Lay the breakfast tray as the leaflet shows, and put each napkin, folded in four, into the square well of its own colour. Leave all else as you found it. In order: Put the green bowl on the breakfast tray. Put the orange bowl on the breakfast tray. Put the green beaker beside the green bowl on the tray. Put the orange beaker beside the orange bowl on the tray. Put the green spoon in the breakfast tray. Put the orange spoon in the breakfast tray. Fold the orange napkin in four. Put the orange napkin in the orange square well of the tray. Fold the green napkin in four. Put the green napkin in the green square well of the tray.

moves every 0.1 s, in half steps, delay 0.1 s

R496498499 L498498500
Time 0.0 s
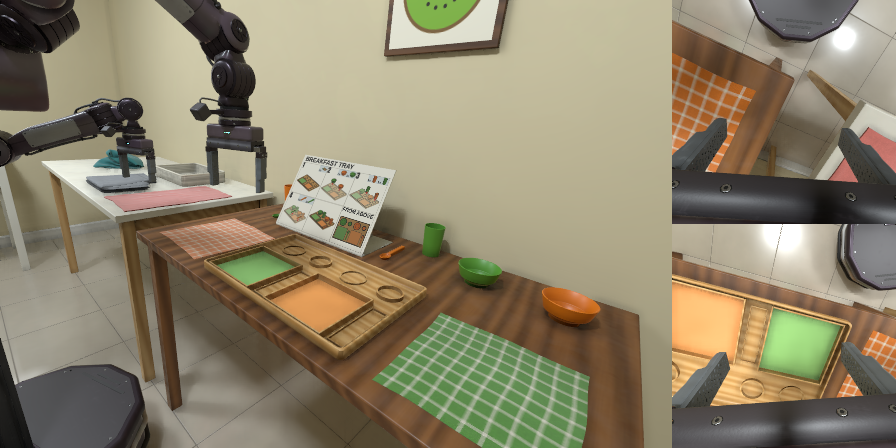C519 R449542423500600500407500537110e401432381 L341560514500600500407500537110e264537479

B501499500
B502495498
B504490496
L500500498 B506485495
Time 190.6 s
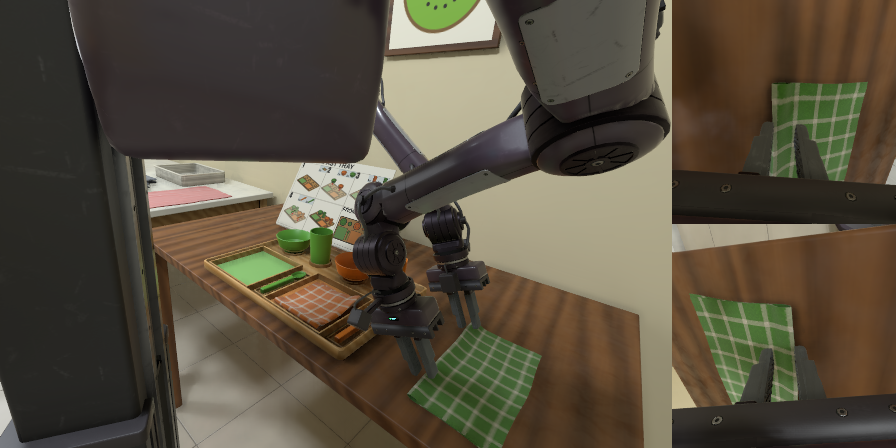C519 R544599359541590486433540562020e557496325 L576599394530592473567460438020e509484445

R480476516513500515500 L480476514513500515500
R483472510513500514500 L485474511513500515500e523472491
R490470508513500514500 L490470506513500514500
R493470502511500513500 L491468504511500513500
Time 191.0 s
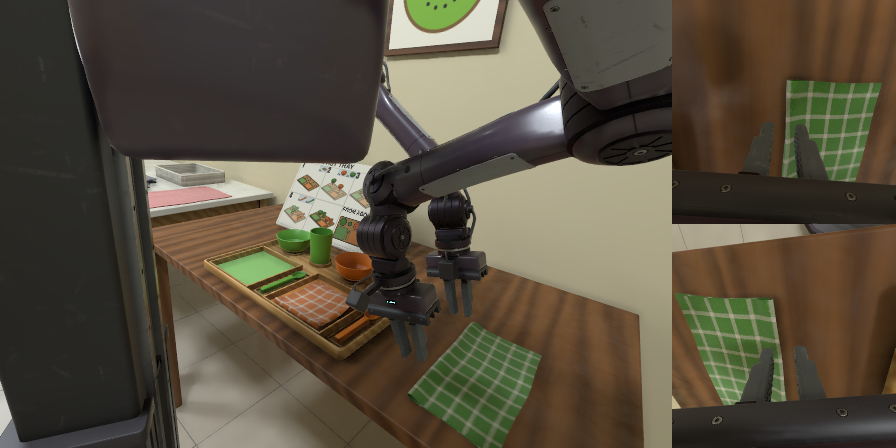C519 R540593363531595495429526566020e563492319 L573593397520596482571473435020e513478444

R496468499510500511500e530476468 L496468501509500513500
R499470498510500511500e530476468 L498468500510500511500
R500470498510500511500e529478464 L500468498510500511500
R499470496510500511500e526480461 L501468494510500511500
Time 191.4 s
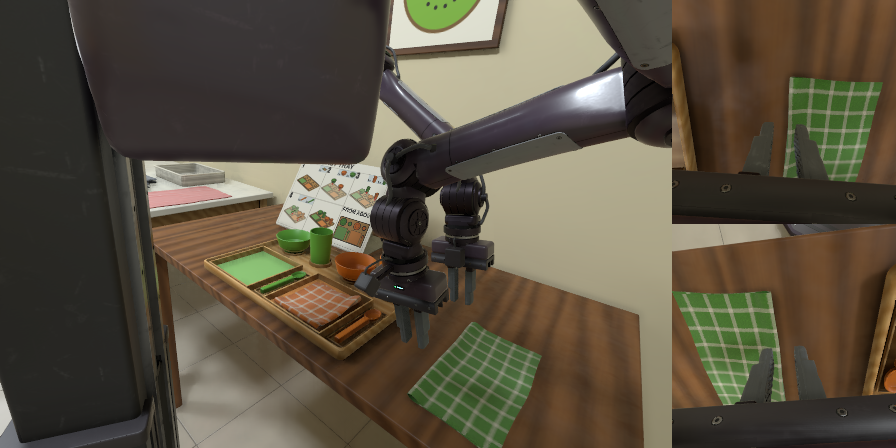C519 R540586363523597502428515567020e570487312 L572586398511599489573485433020e517473441

R501470494510498511506 L501470494510498511506
R513482489506486508500 L495482495504488509500
R525494483505474503512 L491492494499476506512
R528500480503470503500 L489498495497470505500
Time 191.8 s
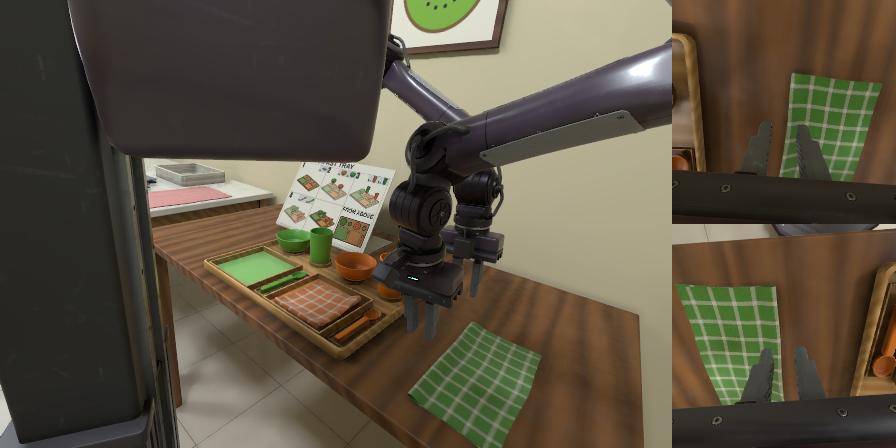C519 R543582361517598510420508560030e575483302 L572582397506600493580491440032e519471439

R530502480503470503509 L489498495497468505506
R530502480503470503500 L491496496495468505500
R532500479506470501506 L489496493495470505506
R530500480506468501500 L489496493497470505500
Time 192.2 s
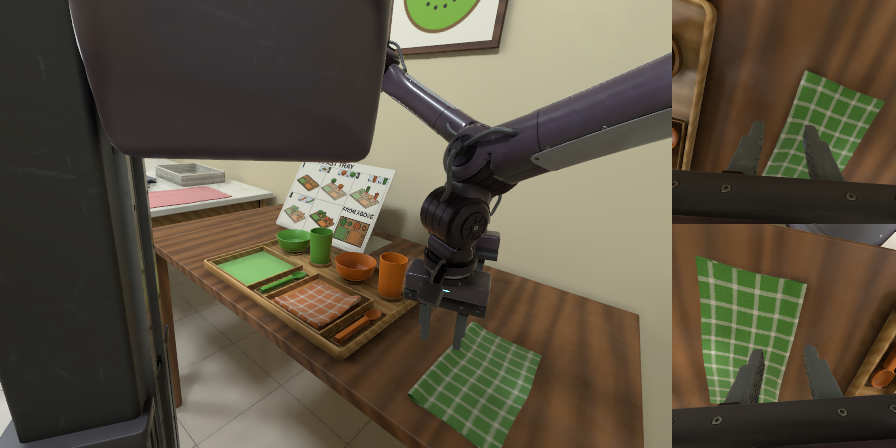C519 R550583357512598516408505540045e578479290 L570582396504600491592493461044e517473441

R529500482503468503505e510474459 L489496493497470505505
R529502482503468503500 L490498491495470505500
R528502486504470501504 L490500489495470505504
R528504488502470500500 L490502489495470503500e498506501
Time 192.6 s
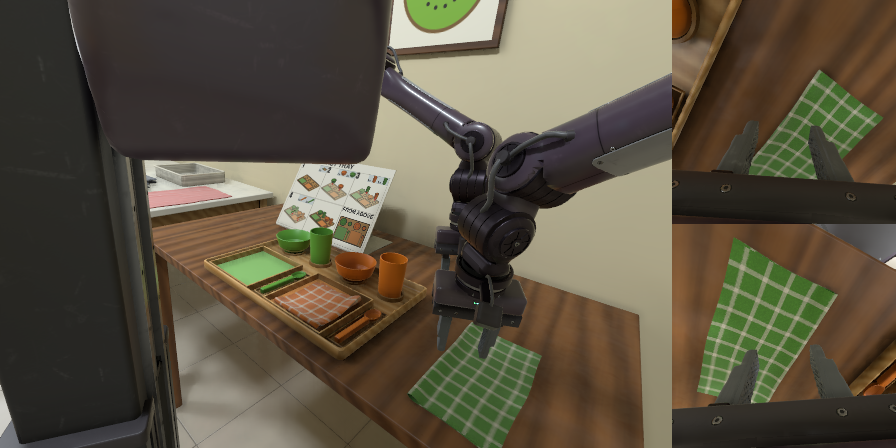C519 R557583353506598521401502517054e580474282 L568582394502599488599496484053e516476442

R527504490501468502503 L491502487496470501503
R528504495503468503500 L491502485495470503500
R528504496502470500500 L492502482495470503500
R526504496502470500500 L493504480496468501500
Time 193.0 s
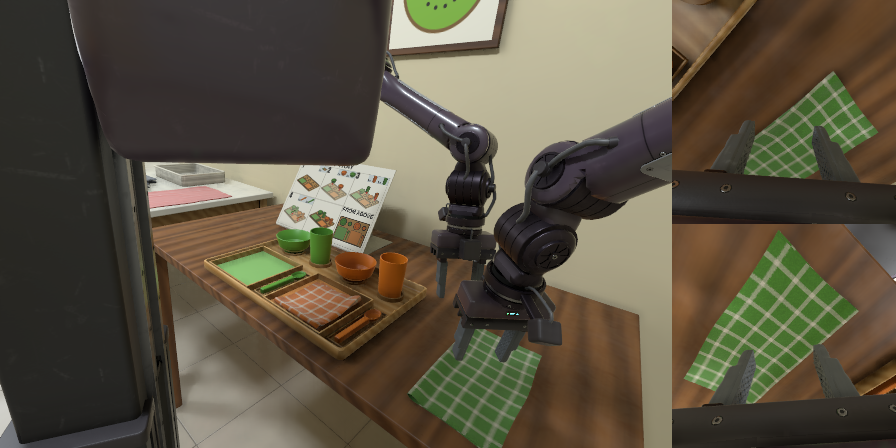C519 R563585352499597523400501493057e580472278 L567583391503599485600498508056e514478443

R525504500501468502503e500504492 L493506478496468499504
R525506500500468500500e499510498 L491508477496470501500
R524506504500470500500 L494506476496470501500
R523506508502470500500e499506512 L494508474496470499500
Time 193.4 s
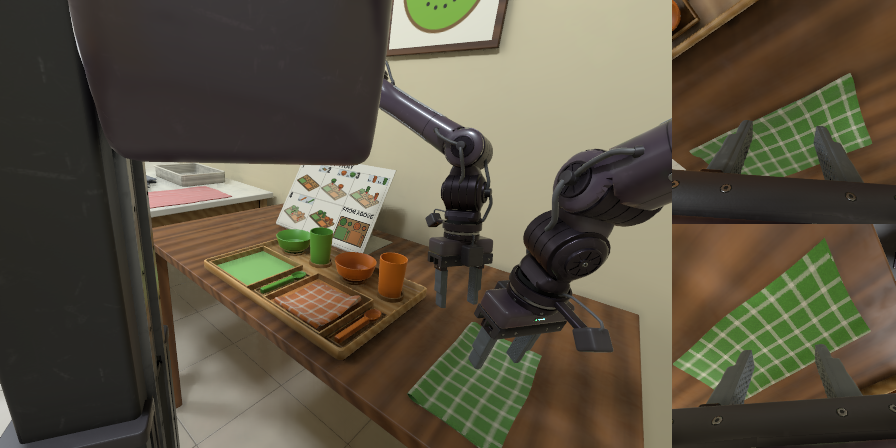C519 R569586352493597522405500469060e580472277 L566584386507598483595499532060e513481443

R523508508500470500500e499512512 L493510471497470497500
R522508510500470500500e499510522 L495510470497468497500
R522508512500468500500 L493510469496468499500
R524508510500468500500 L493510469496470499500
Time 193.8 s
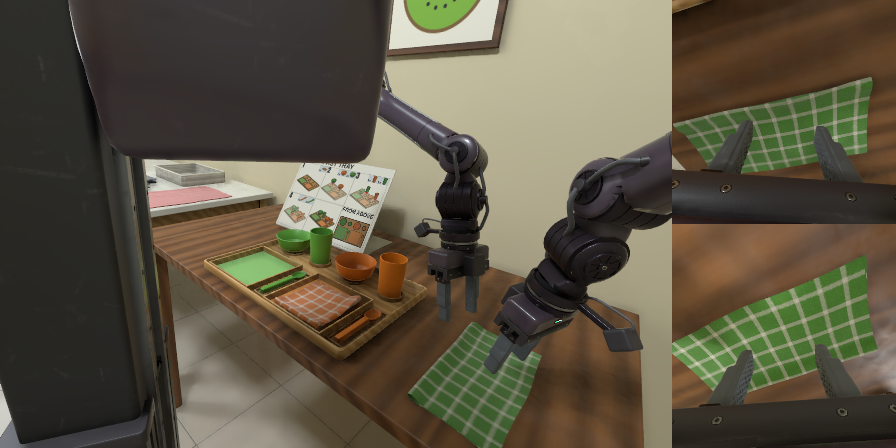C519 R574588354487597520415500447060e580473281 L564587380512598483584499554060e512486442

R523508508500470500500 L493512471497470497500
R521506507500474498500 L496510474497474497500
R515504508500478498500 L495508478497478497500
R511502505500484500500 L496504483496482499500
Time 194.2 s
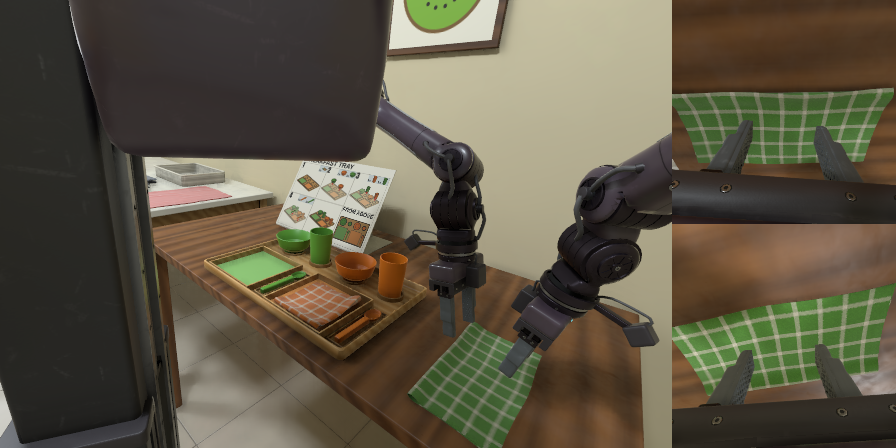C519 R579590356484597517428500431060e580473288 L563589374517597483572500570060e511490441

R507502504500488500500 L497502487498488500500
hold
R498498500500498500500
hold
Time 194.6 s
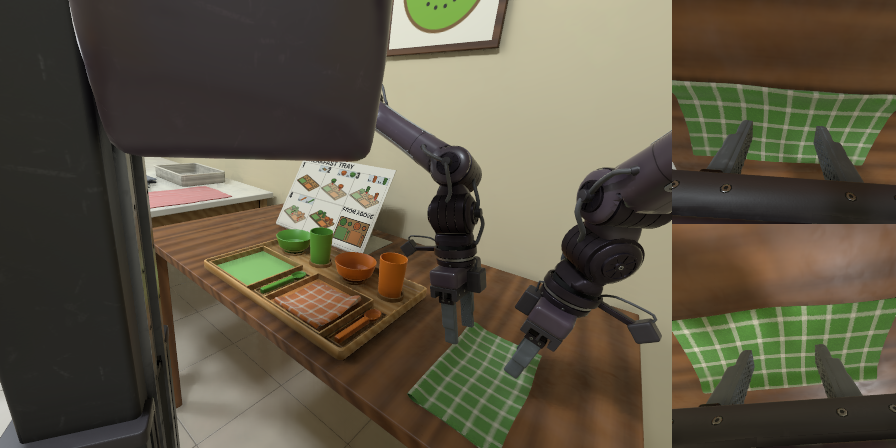C519 R580590357482597516432500427060e579473290 L563590373518597483568500574060e511491440

hold
hold
hold
L498500500
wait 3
R499504498 L498504500
R499510498 L499512498
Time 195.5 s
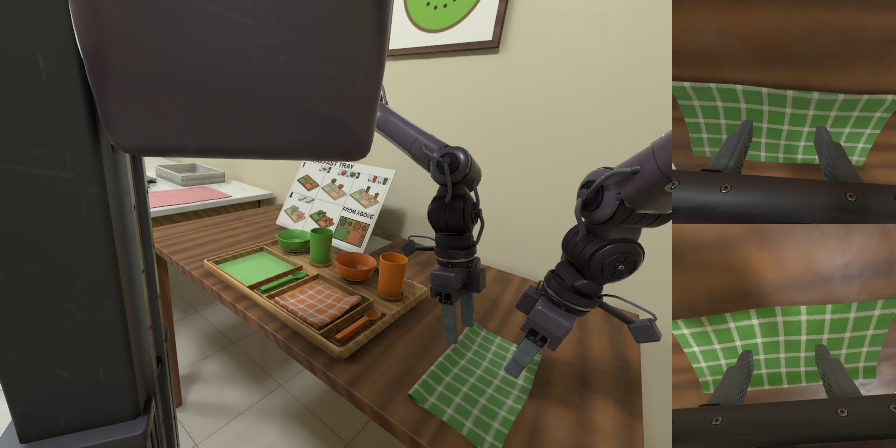C519 R580591357482597516432500427060e579473290 L563590373518597483568500573060e511492440

R498518500 L499518496
R498524500 L501522496500498500500
R498528500 L502530499
R498532500e493536504 L503534497e512514486
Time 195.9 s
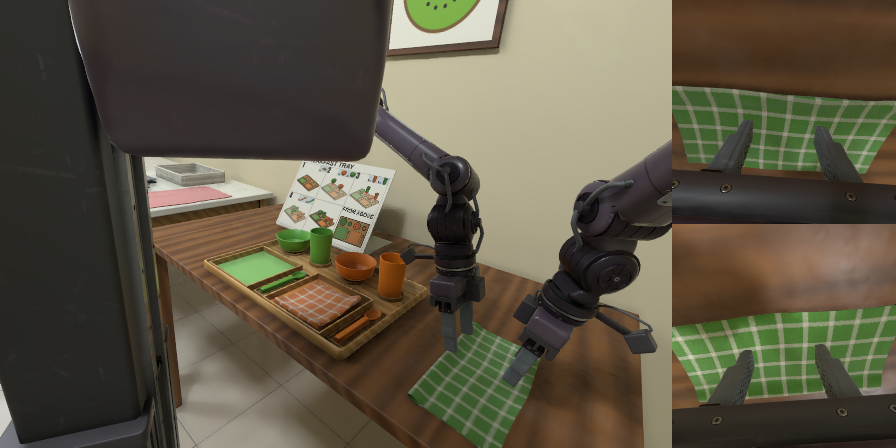C519 R580596357482597516432500427060e578477291 L564596373518597483567500574060e511495438

R500534500500500498500e492544500 L505534495e512514484
R500532498 L505530497e508514485
R499522498 L501522496
R496512499 L496514499
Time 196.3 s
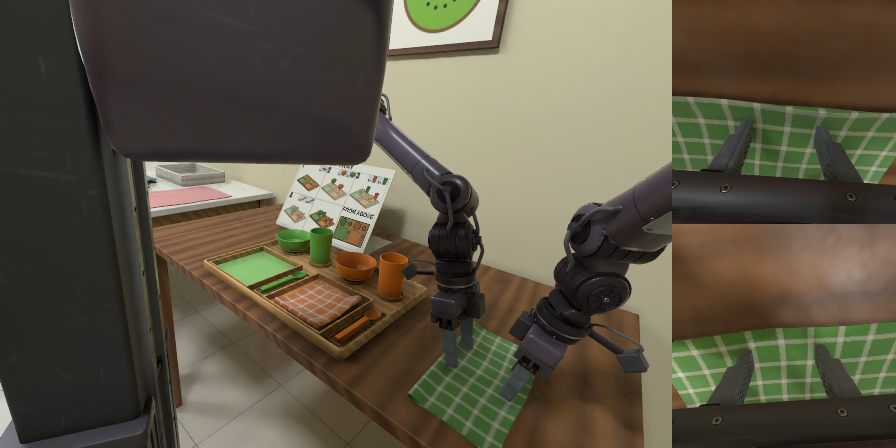C519 R581603357483597516432500427060e577484292 L565603372518597483567500574060e513497435

R496506499 L496508501
R498504500
L498502500
hold
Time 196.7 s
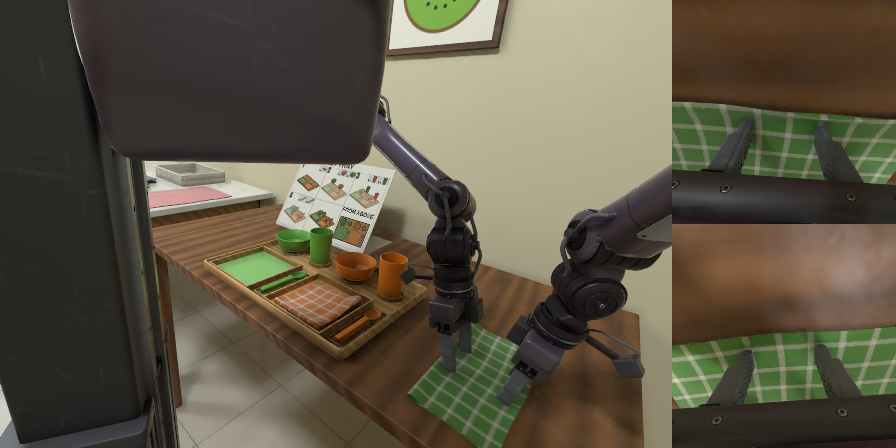C519 R580604357483597516432500427060e577485292 L565604372518597483567500574060e513498435

hold
R498504500 L498504500
R498504500500500500490 L498504500500500500490
R498504500500500500490 L498504500500500500490
R498504500502500500490 L498506500500500500490
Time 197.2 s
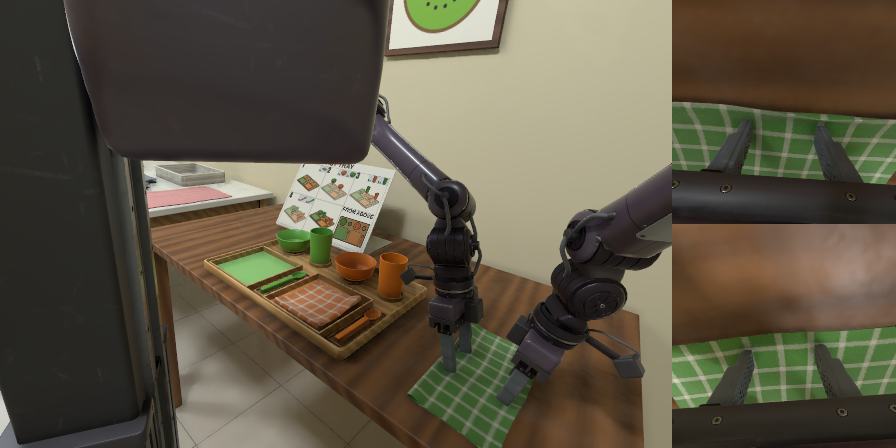C519 R580604357483597516432500427060e577485293 L565604372518597483567500574060e513498435

hold
hold
hold
R499504498500500500494 L498504500502498500493
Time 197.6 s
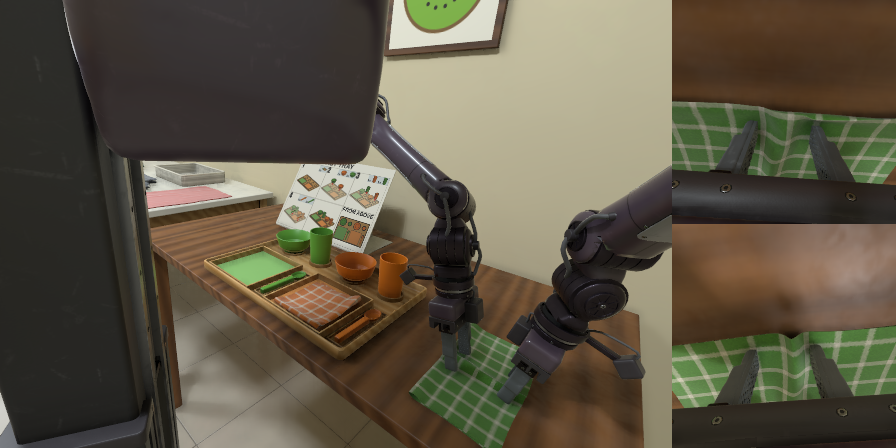C519 R580604357483597517432500427050e577485292 L565604372518597483567500574050e513498435

hold
L498506500500500500500
hold
R499506498500500500492 L498504500500500500492
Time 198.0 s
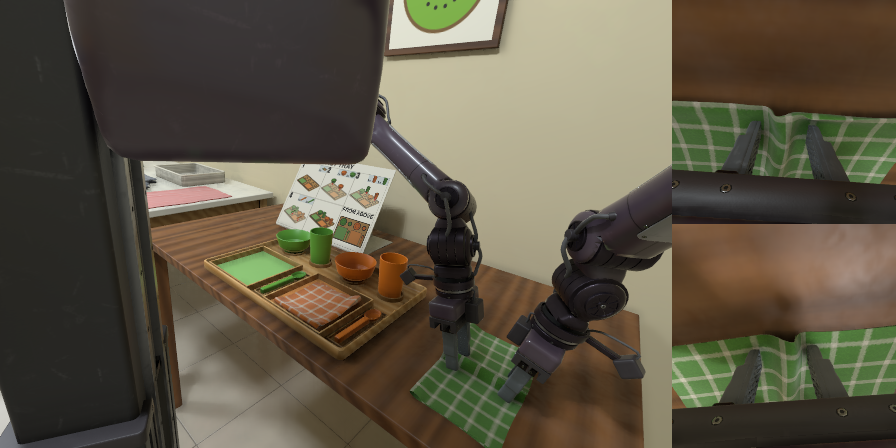C519 R580604357482597517432500427044e577485292 L565604372518597483567500574044e513498435

hold
R499504498 L498506500500500500503
hold
R499506498500500498493 L498504500500500500493
hold
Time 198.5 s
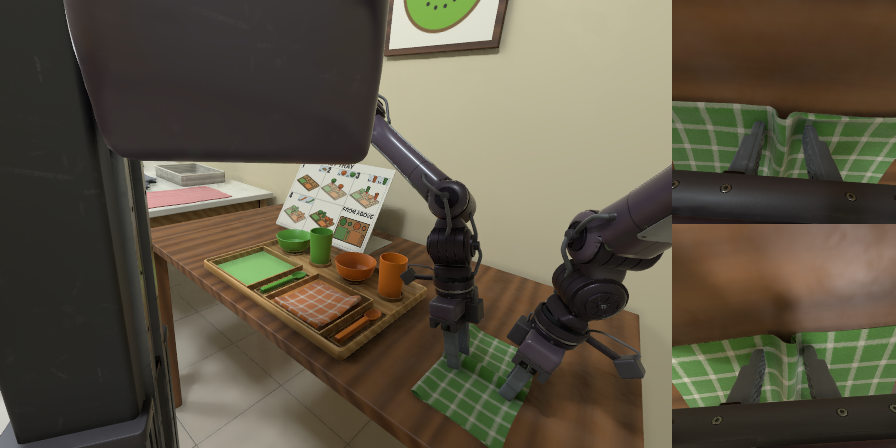C519 R581604357483597517432501426030e577485292 L565604372518597483567500574039e513498435

L498506500500500500490
L496506499500500500490
hold
L496506501502500500503
R499504498500500500492 L496506501502500500493
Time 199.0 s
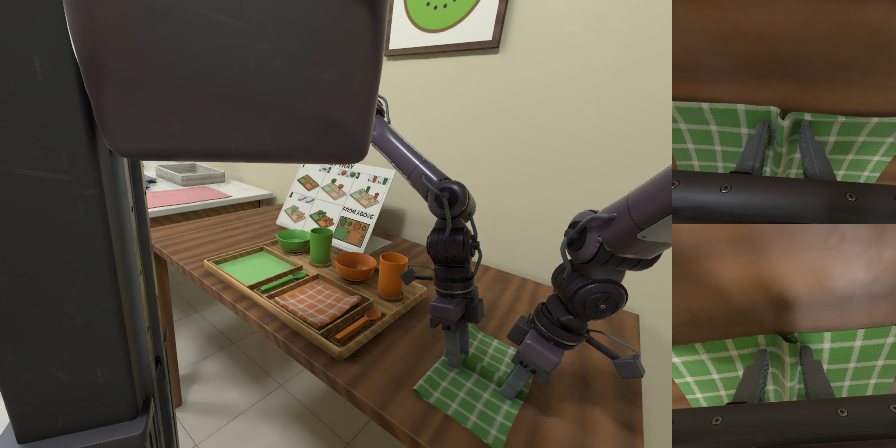C519 R581604357483597517432501426030e577485292 L565604372519597483567500574029e513498435

hold
L496504499500500500490
L496506499500500500490
hold
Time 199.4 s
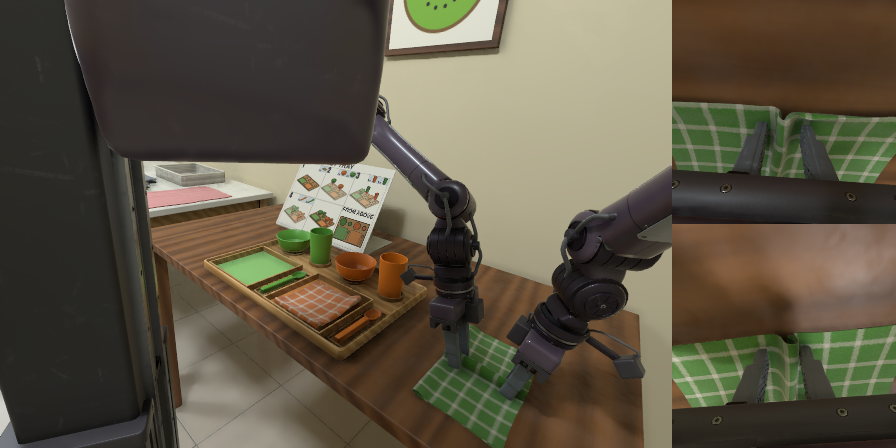C519 R581604357483597517432501426025e577485292 L565604372519597483567500574022e512498435

L498504501500500500503
R498504500500500500493 L498506501502500500493
L498506501502500500490
L496504499500500500490
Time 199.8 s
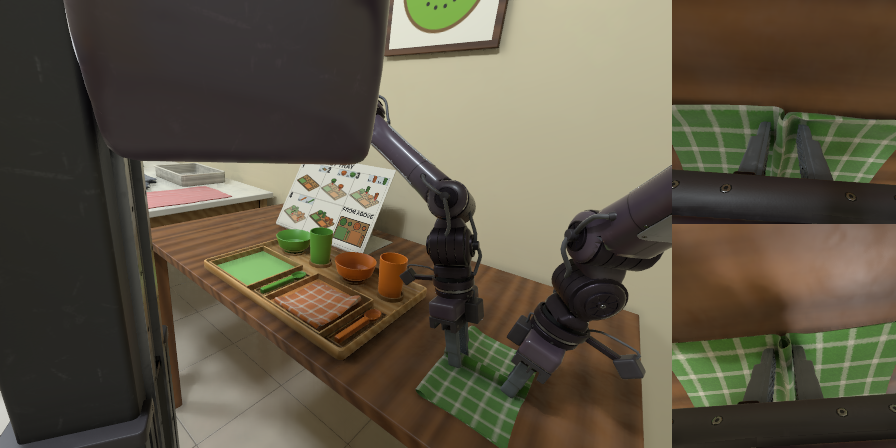C519 R581604357483597517432501426016e577485292 L565604372519597484567500574025e513498435

L496506499500500500490
L498506501500500500504
hold
R499504498500500500505
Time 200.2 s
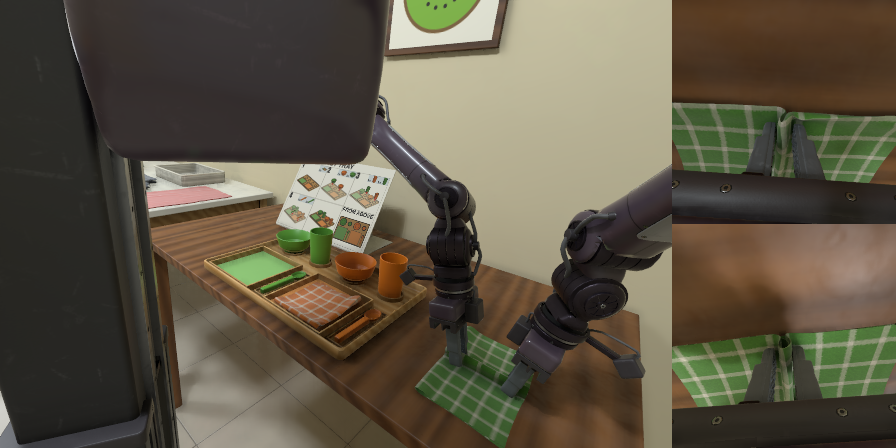C519 R581604357483597517432501426016e577485292 L565604372519597483567500574018e512498435

R499504498500500500494 L496506499502500500491
L496506499502500500491
R499504498500500500493 L498506501500500500491
hold
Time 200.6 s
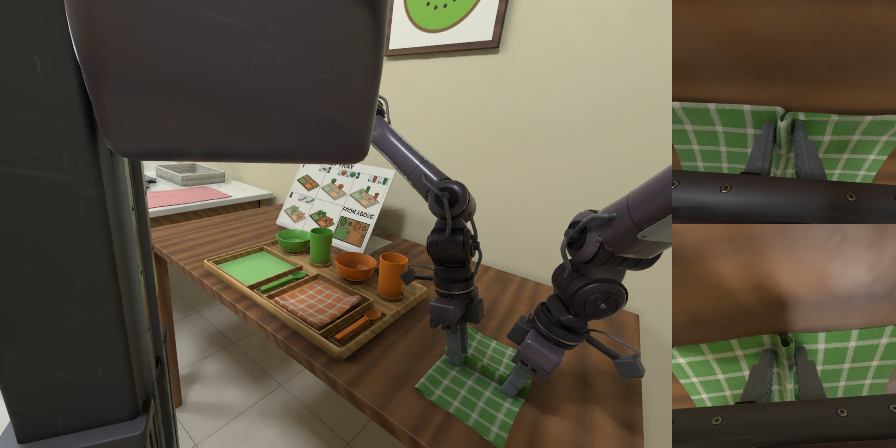C519 R581604357483597517432501426012e577485292 L565604372519597484567500574016e512498435

hold
hold
R497504497500500500495 L496506501502500500496
R497504497500500500495
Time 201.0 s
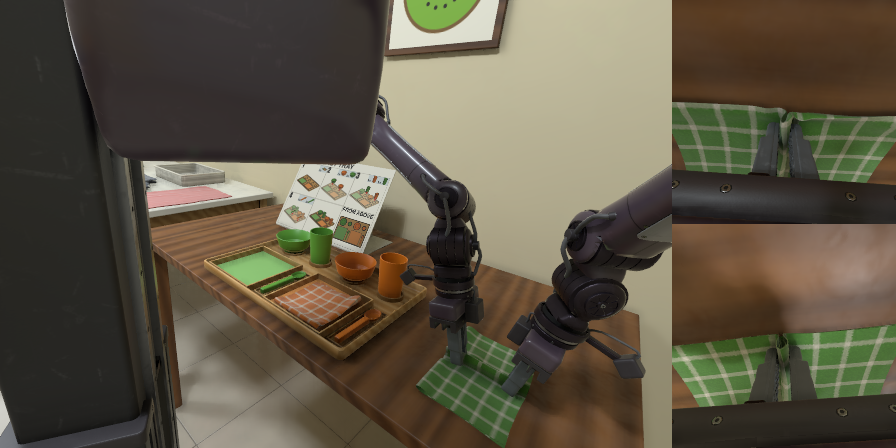C519 R581604357483597517432501426007e577485292 L565604372519597484567500575004e512498435

hold
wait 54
R497502497 L494502499
R497498495 L494498499
R497494495 L496494499
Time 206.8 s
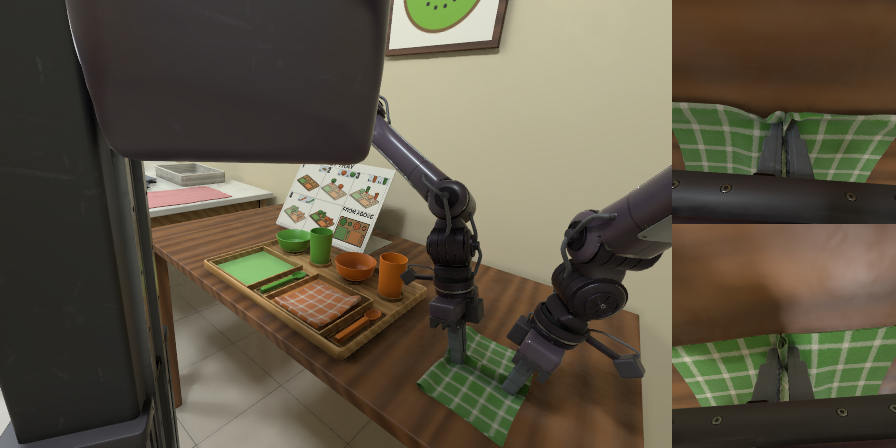C519 R581604357483597517433501426005e577485292 L565604372519597484567499574003e512498435

R499486498 L498488500
R499480498 L498484500
R499480498 L498480500
R499480498 L498478500
